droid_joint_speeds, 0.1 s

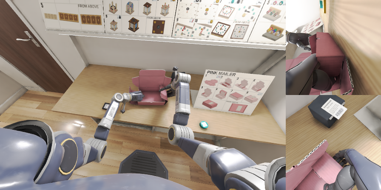R joints -19 39 22 66 -5 -86 76, 603 -89 866, 8 70 -71, 36 -69 -63, 74, tips 15 7 125, 21 98 125, 4 95 125, -13 88 122, -27 84 111. L joints 24 16 -28 70 64 -47 -131, 585 103 802, 78 -5 -63, 3 100 -5, 0, tips 14 -44 122, 23 -57 126, 7 -54 124, -11 -43 56, -22 -42 51. Torso joints 620. Base. Camera 105 10 1472, 59 8 -81, 14 -99 0

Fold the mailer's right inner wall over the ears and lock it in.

[-0.02, 0.00, -0.03, -0.01, -0.06, 0.02, 0.03, 0.39, 0.000, 0.000, 0.000, 0.001, -0.021, 0.003, 0.002, -0.009, 0.011, 0.001, 0.015, 0.000, 0.000, 0.023, -0.003, 0.00, 0.00, 0.00, 0.00, 0.00, 0.00, 0.00, 1.00, 0.000, 0.000, 0.000, 0.000, 0.000, 0.000, 0.000, 0.000, 0.000, 0.000, 0.000, 0.000, 0.000, 0.000, 0.000, 0.000, 0.000, 0.000, 0.00]
